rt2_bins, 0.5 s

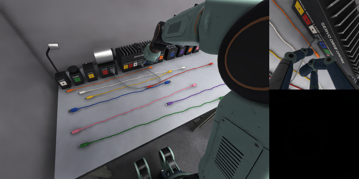R 590 -85 102, 58 0 -82, 41 -87 29, 22, tips 0 -11 147, -19 -11 107, -21 12 146. Base. Camera 89 181 466, 62 -24 -75, -37 -93 0

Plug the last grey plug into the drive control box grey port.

0 140 131 107 121 130 158 216 128 128 128 128 128 123 128 128 128 128 128 128
